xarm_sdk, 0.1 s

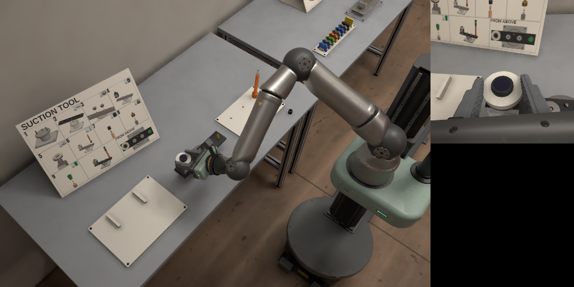R 465 -493 134, 17 -88 -44, -98 -19 0, 47. Base. Camera 971 69 1249, -45 -38 -81, -66 75 1
arm.set_servo_cartesian([465.1, -493.0, 133.8, -179.5, -63.8, -79.8])
arm.set_gripper_position(365)
base.move(0.0, 0.0, 0.0)

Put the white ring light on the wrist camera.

arm.set_servo_cartesian([465.2, -493.1, 123.0, -179.9, -63.1, -79.3])
arm.set_gripper_position(290)
base.move(-0.2, 0.0, 0.0)
